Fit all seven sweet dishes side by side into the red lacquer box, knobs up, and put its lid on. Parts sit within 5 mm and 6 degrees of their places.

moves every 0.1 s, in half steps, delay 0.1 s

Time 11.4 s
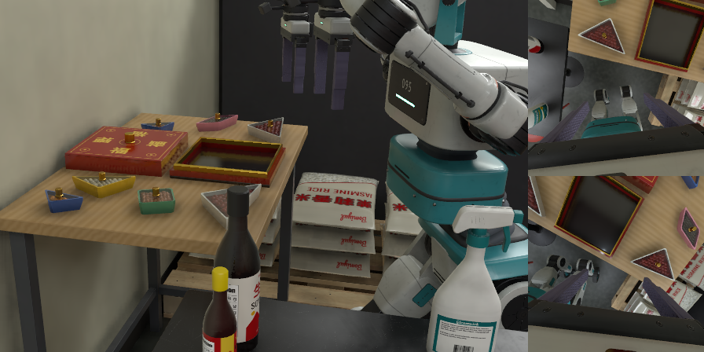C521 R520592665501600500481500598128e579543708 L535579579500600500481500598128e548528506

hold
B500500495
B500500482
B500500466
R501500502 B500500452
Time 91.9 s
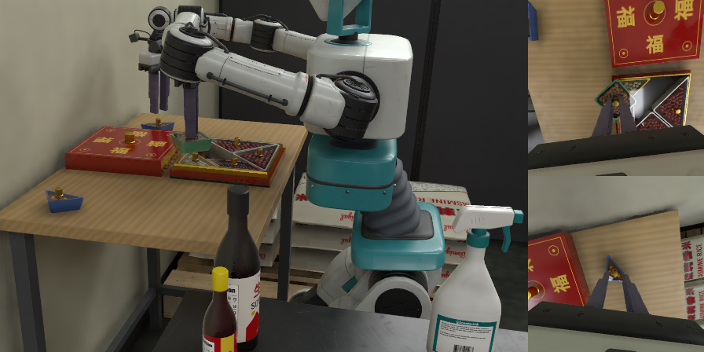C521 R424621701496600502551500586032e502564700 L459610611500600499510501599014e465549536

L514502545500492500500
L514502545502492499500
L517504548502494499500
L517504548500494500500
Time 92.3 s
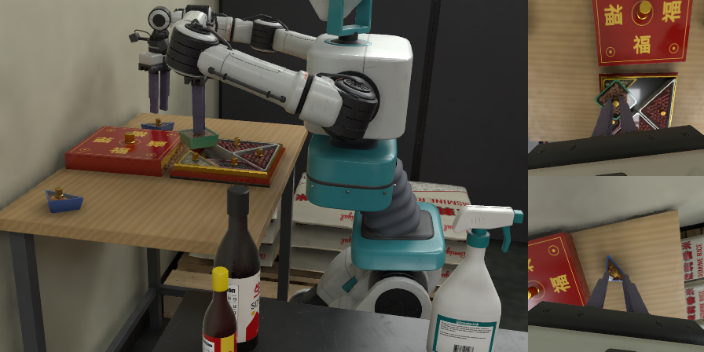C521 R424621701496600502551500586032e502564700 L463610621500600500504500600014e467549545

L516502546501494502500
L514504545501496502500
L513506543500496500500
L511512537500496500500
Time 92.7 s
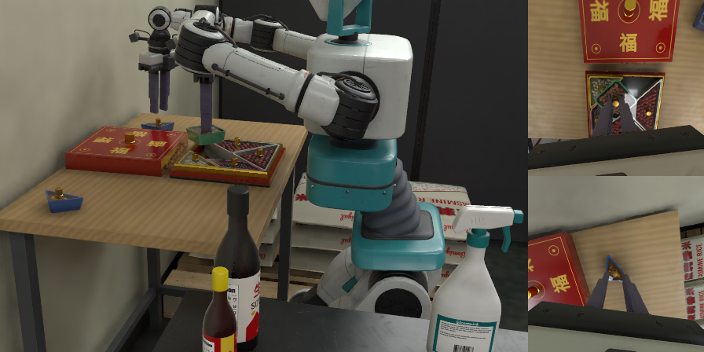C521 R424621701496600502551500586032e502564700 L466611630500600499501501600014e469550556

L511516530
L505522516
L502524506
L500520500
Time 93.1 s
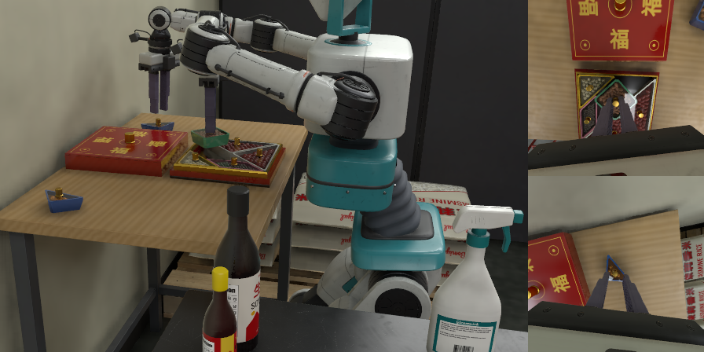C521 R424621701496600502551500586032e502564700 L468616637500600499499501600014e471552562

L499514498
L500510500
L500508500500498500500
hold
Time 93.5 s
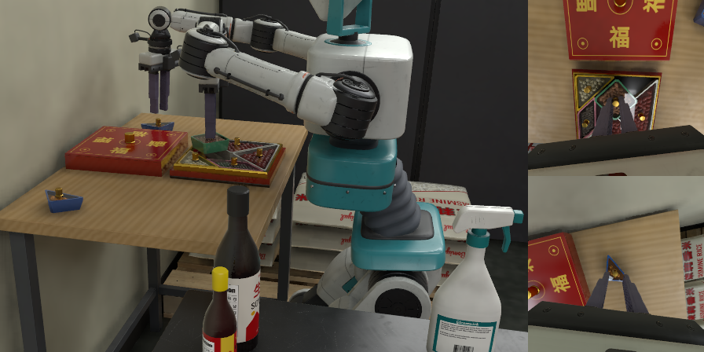C521 R424621701496600502551500586032e502564700 L468619637500600499499501600014e470554562

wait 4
L500500500
L500502500
L502506499
L502508499
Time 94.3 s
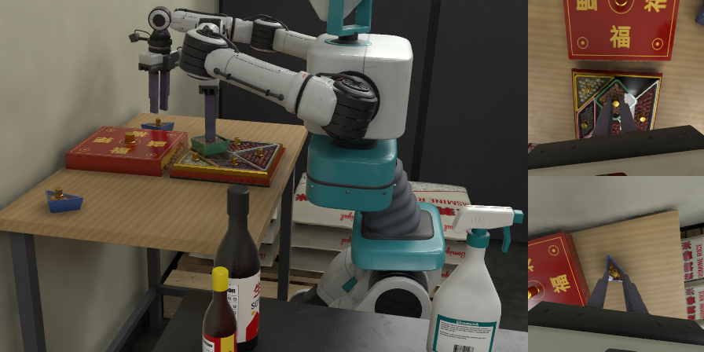C521 R424621701496600502551500586032e502564700 L468620637500600499498501600014e470554562

L502510499
L500510500
L500510500
L500508500
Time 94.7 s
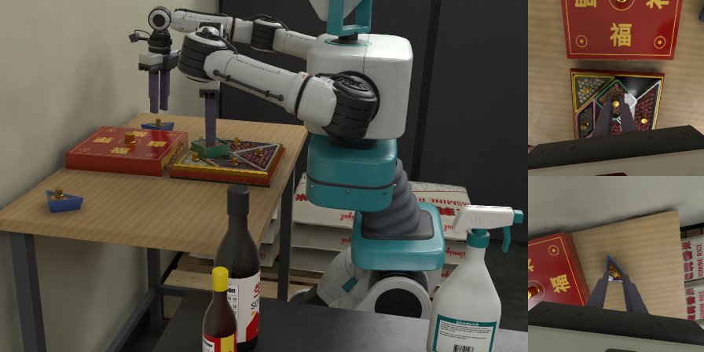C521 R424621701496600502551500586032e502564700 L468622637500600499498501600014e470555562

L500508500
L500510500
L499510498
L499510498
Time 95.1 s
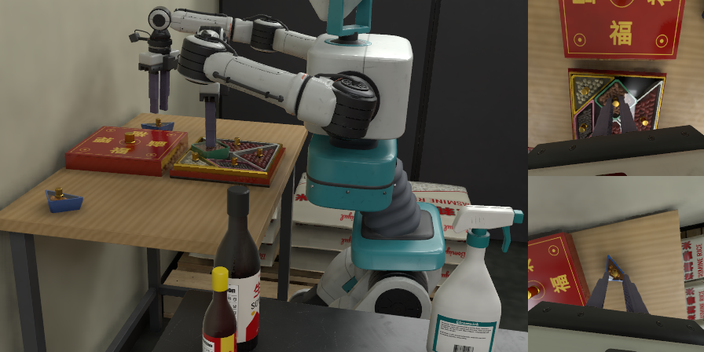C521 R424621701496600502551500586032e502564700 L468625637500600499498501600014e470556562

L500510500
L500510500
L500508500
L501506502
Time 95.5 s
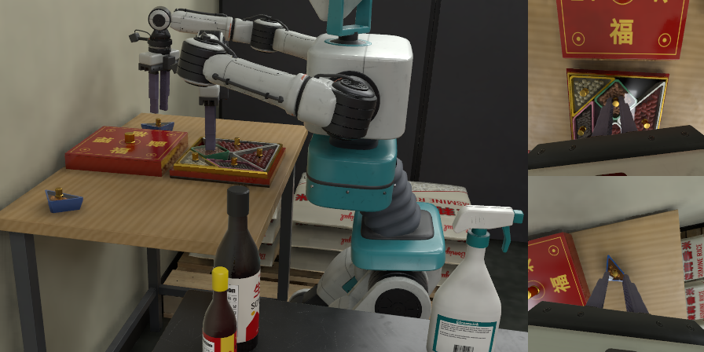C521 R424621701496600502551500586032e502564700 L468627636500600499498501600014e469557562

hold
L503502500
L502502499
hold
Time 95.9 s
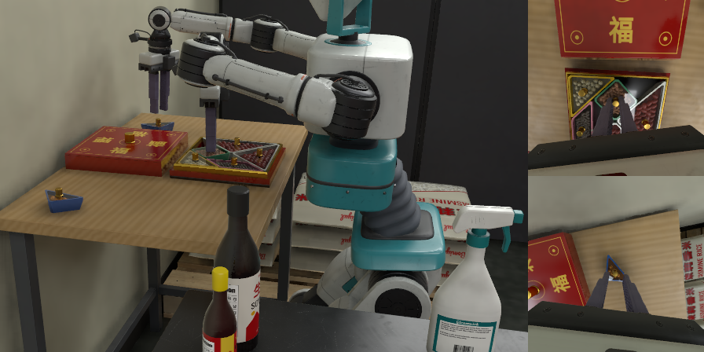C521 R424621701496600502551500586032e502564700 L468628637500600499498501600014e469558562

hold
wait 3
L500500500500502500515
L500500500500502500512
L500500500500500500500
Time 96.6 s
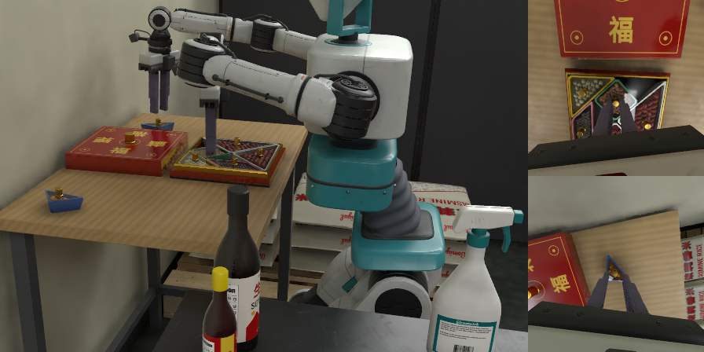C521 R424621701496600502551500586032e502564700 L468628636500600499499501600014e469558562

hold
hold
hold
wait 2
L500490500
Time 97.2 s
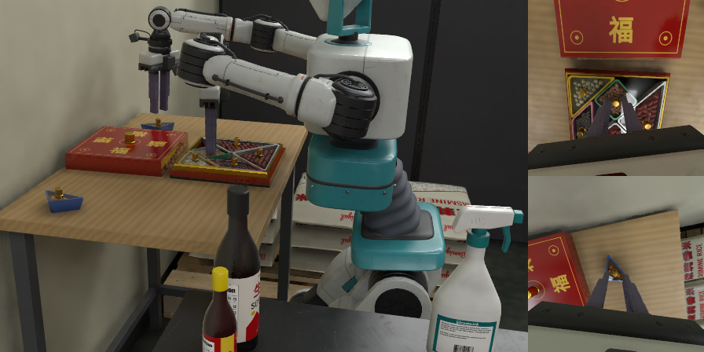C521 R424621701496600502551500586032e502564700 L468628636500600499499501600026e469558562

L500476500
L500458500
L496448495
L476456476
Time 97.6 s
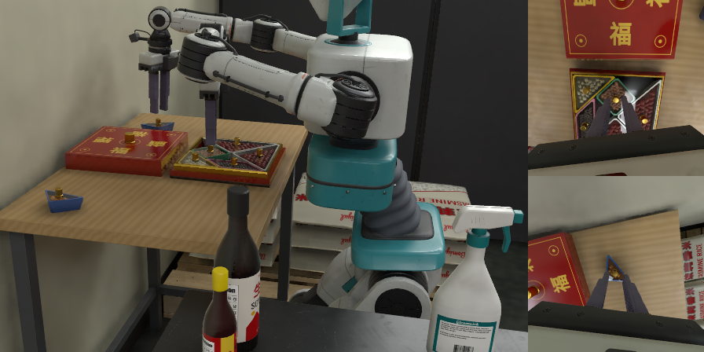C521 R424621701496600502551500586032e502564700 L468621636500600499499501600026e470555561

L454472454
R499500498 L443484443498498501500
L441492437500498503503e485488445
L441496437
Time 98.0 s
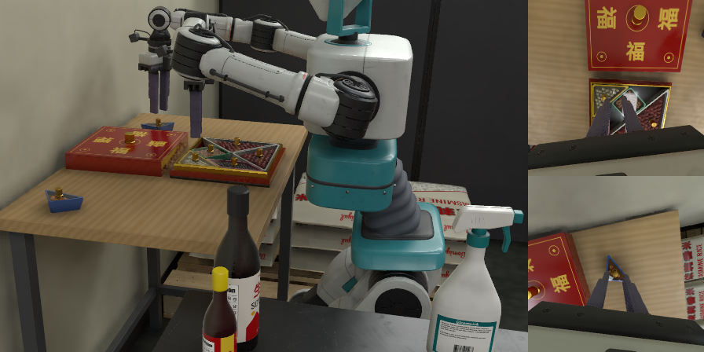C521 R424621701496600502551500586032e502564700 L458615626499600499498501600026e468552554

L441496440
L441496444498500501500
L441498444498498504500
L443498443
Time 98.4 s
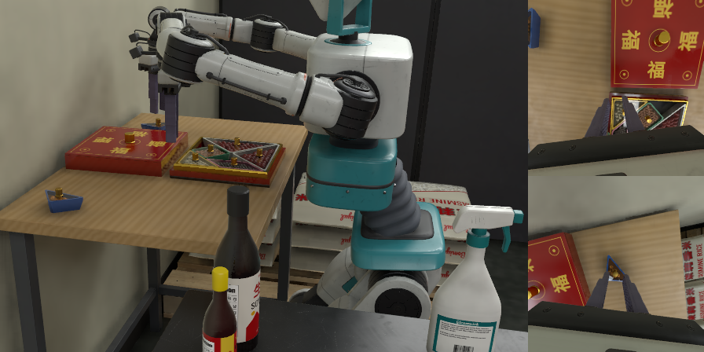C521 R424621701496600502551500586032e502563700 L445614613498600500498500600029e465552542

L443500443500498503500
L439500441
L438500439500498503500
L439500438
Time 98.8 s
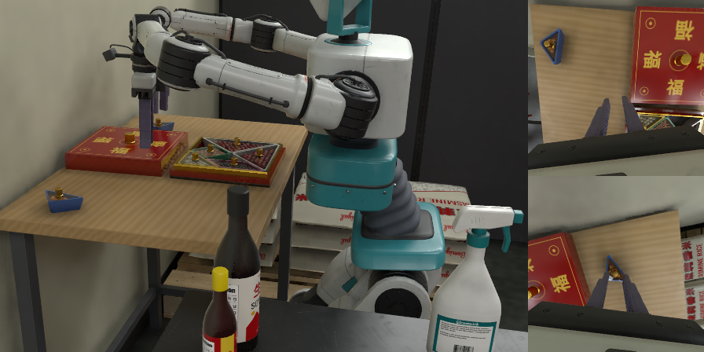C521 R424621701496600502551500586032e502563700 L433614602496600500496500600029e464553532

L441500440500500503503
L439500441500500503500
L439500441498498504500
L439502438498498504500
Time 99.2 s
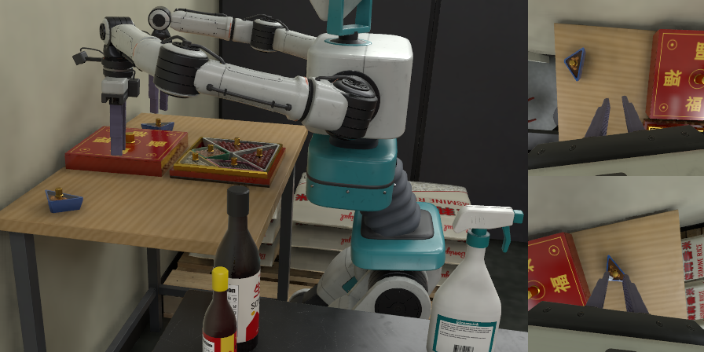C521 R424621701496600502551500586032e502563700 L418614586494600499496500600030e464554525

L439502438500498503500
L441504440500498503500
L442506441
L442510441500500503500
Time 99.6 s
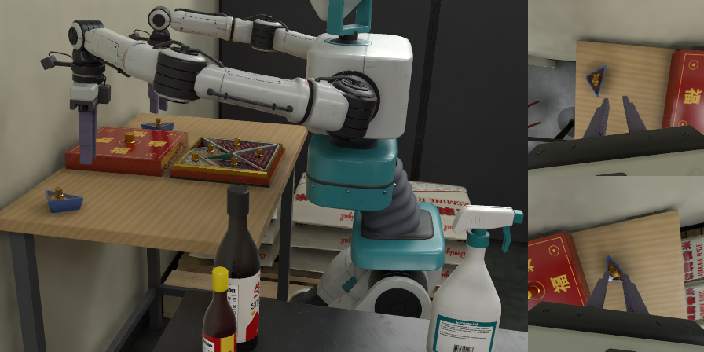C521 R424621701496600502551500586032e502563700 L405615573493600499494501600032e464556522

L443514443
L457526458500498503500
L474538477
L490540490
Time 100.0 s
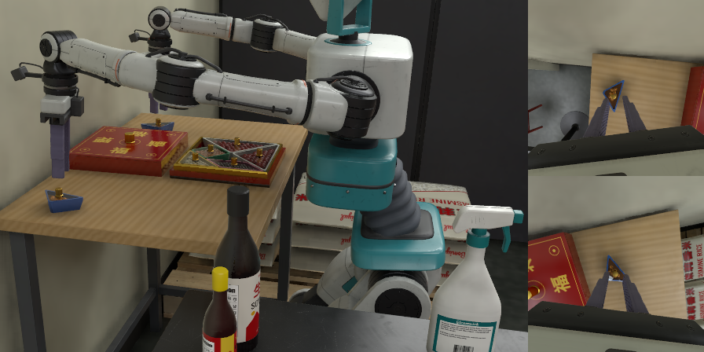C521 R424621701496600502551500586032e502563700 L395619562492600499494500600032e463559523

L498538497
L499528498
L498520501
L500510500
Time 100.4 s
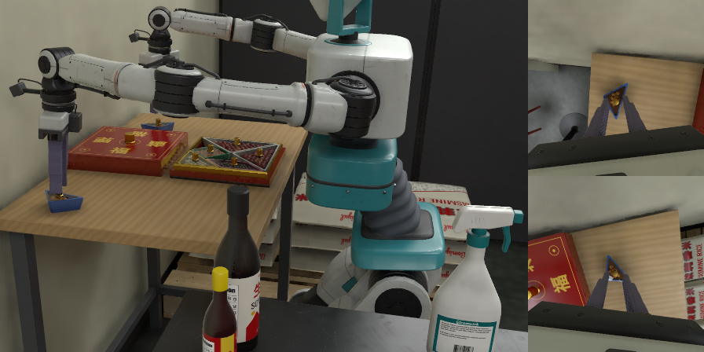C521 R424621701496600502551500586032e502563700 L393627561491600499494500600032e463563522

hold
hold
hold
L500502500
L500506500
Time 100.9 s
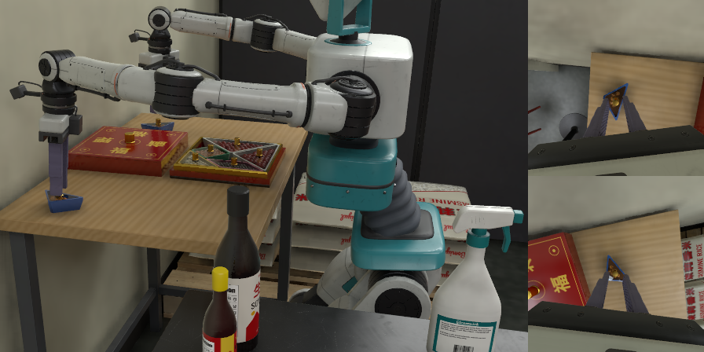C521 R424621701496600502551500586032e502563700 L393628561491600499494500600032e463564522

L501508502
L501510502
L502510499
L500508497
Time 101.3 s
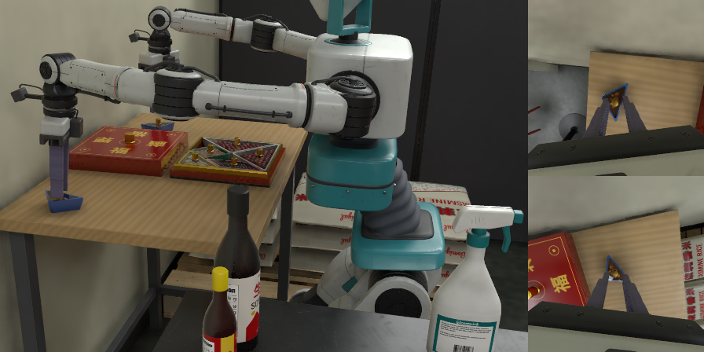C521 R424621701496600502551500586032e502563700 L393630561491600499494500600032e463564522

L500504500
hold
hold
L500502500503500500468
hold
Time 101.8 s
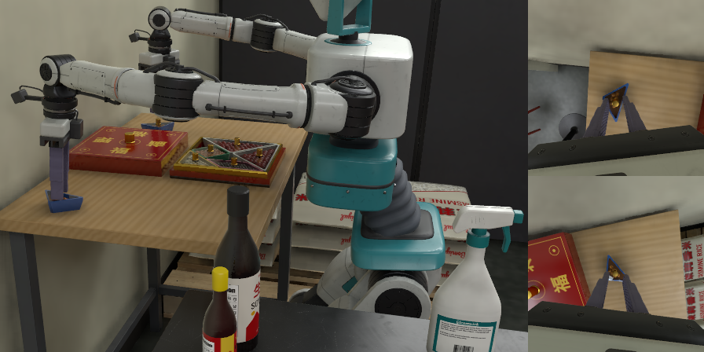C521 R424621701496600502551500586032e502563700 L393630561491600499494500600032e463565522

L500502500500500500500
hold
hold
hold
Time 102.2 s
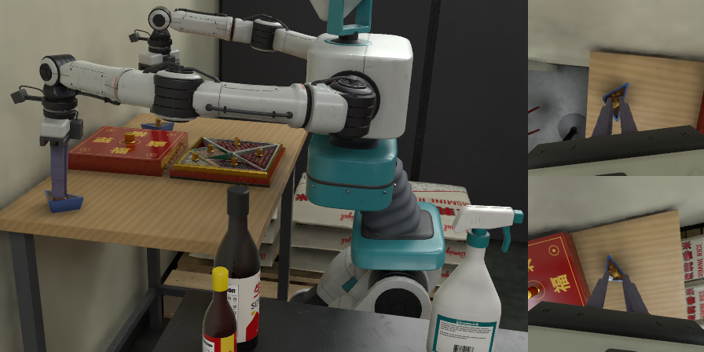C521 R424621701496600502551500586032e502563700 L393630561491600499493500600014e463565521

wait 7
L501500502
L500494500
L498490501
L498482501
L500478500
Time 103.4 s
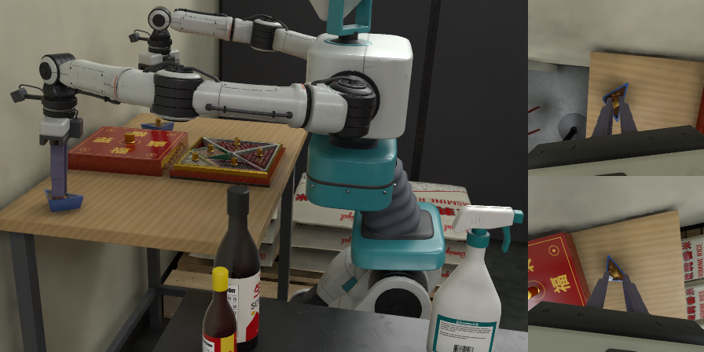C521 R424621701496600502551500586032e502563700 L393629561491600500493500600014e463564521

L499472498500496500500
L500468500500490500500
L501462502500484500500
L501458502500478500500
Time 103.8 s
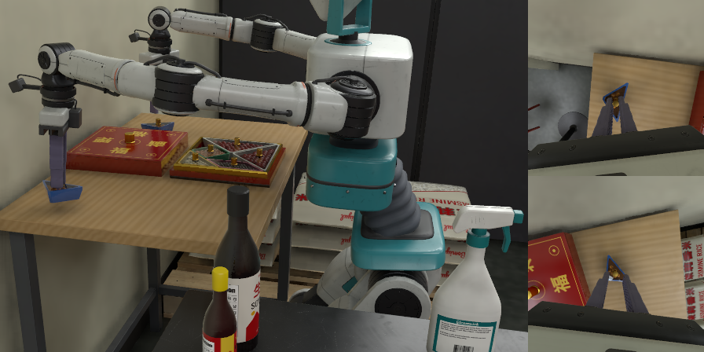C521 R424621701496600502551500586032e502563700 L393623561491600499490500599014e463562522

L511462507500474500500
L522470516500470500500
L532476521500468500500
L537482525500468500500
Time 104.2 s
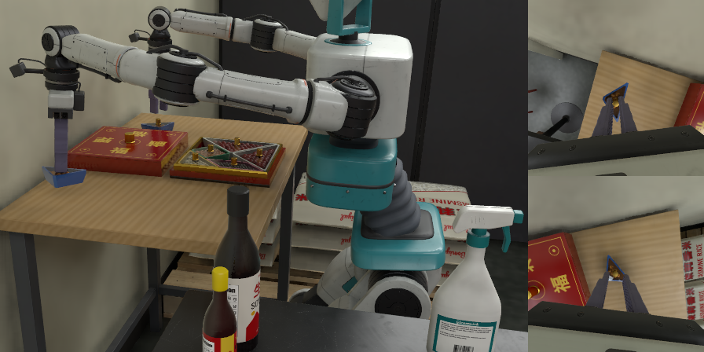C521 R424621701496600502551500586032e502563700 L396615563491600497470500595014e464557523

L536488527499466498500e508482497
L535490526500466497500
L532492525502466499500
L531494524500466500500
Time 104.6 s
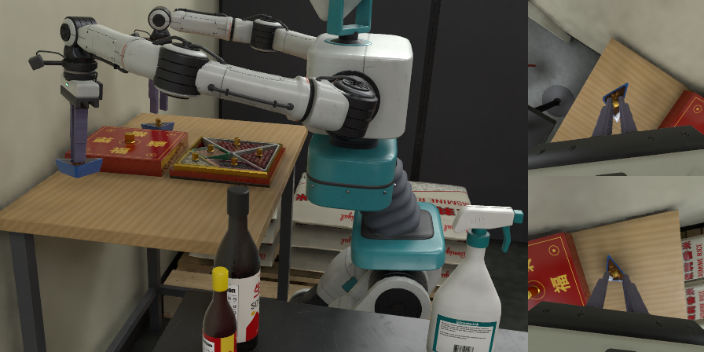C521 R424621701496600502551500586032e502563700 L404612569492600495447500585014e465554522

L533496523500464500500
L533496523500464500500
L530494522502466499500
L531496524502466499500
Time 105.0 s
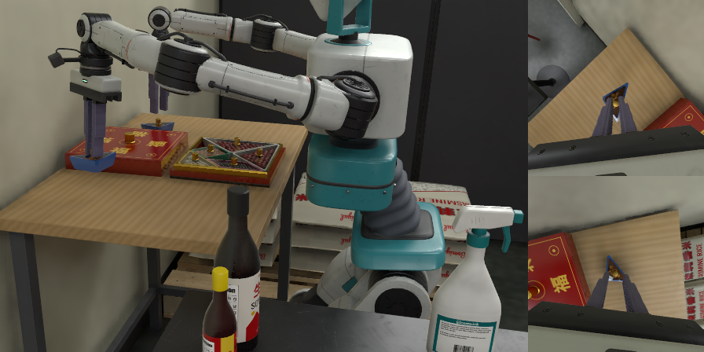C521 R424621701496600502551500586032e502563700 L411611574494600493426500567014e465552522

L531496524500464500500
L531496524500464500500
L530498522502464499500
L529498521500464497500
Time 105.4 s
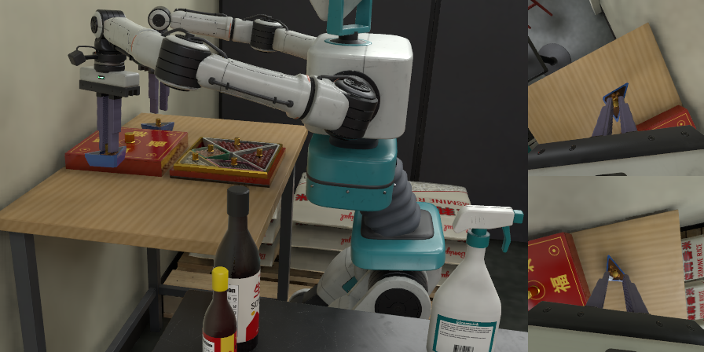C521 R424621701496600502551500586032e502563700 L418610579496600492410500544014e465551524

L529498521499464498500
L530498522500464500500
L529498521500464500500
L528498519500464500500
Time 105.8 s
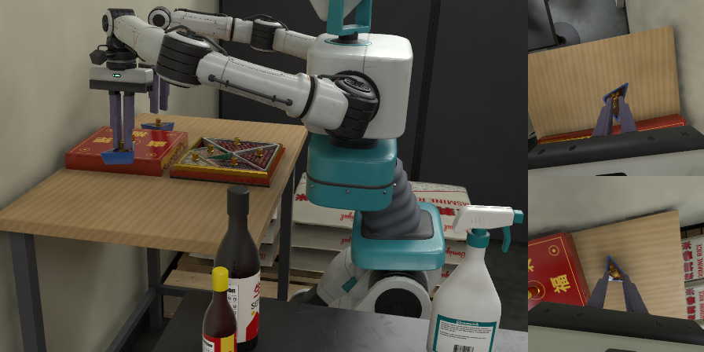C521 R424621701496600502551500586032e502563700 L424610584499600491402500517014e465550526

L529498521500464500500
L529498521500466500500
L529500521500466500500
L529500521500464500500e505486509
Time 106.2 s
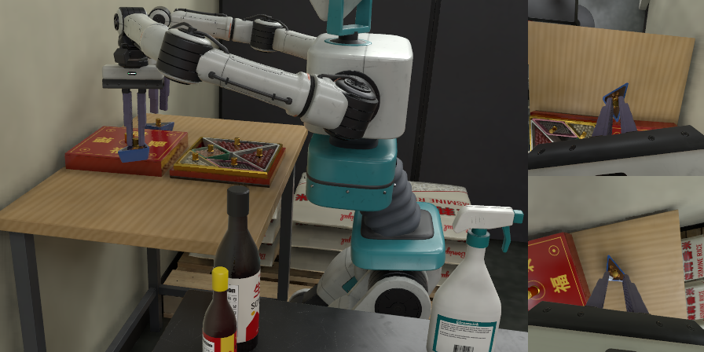C521 R424621701496600502551500586032e502563700 L430610588501600491401500490014e465548528

L529500521502464499500
L528500519500464500500
L529500521500464500500
L530498522500464500500
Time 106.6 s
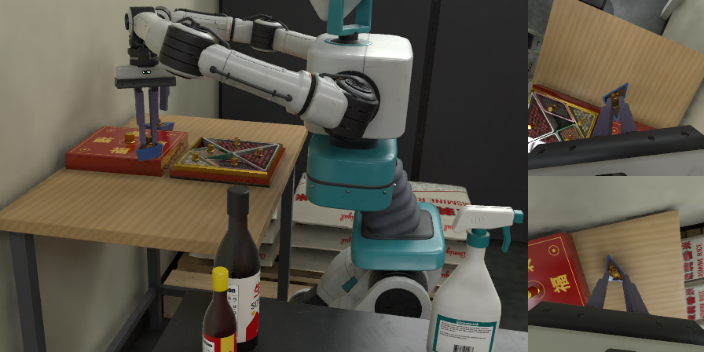C521 R424621701496600502551500586032e502564700 L437610593503600492407500463014e466546530

L530498522500464500500
L529500521502464499500
L529500521502464499500
L528500524500464500500
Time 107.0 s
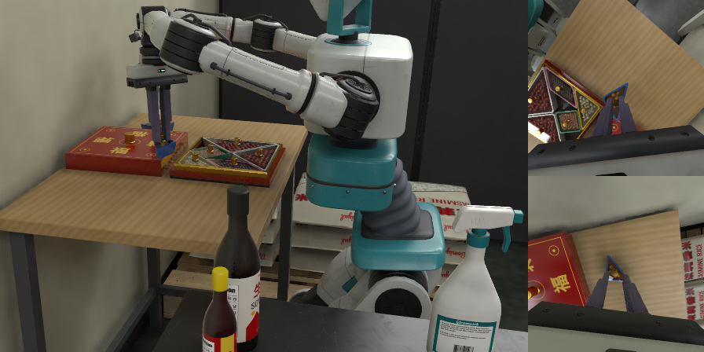C521 R424621701496600502551500586032e502564700 L443610598506600493421500438014e467545532

L530500525499466498500
L530498522499466498500
L530500522500464500500
L531500524500464500500
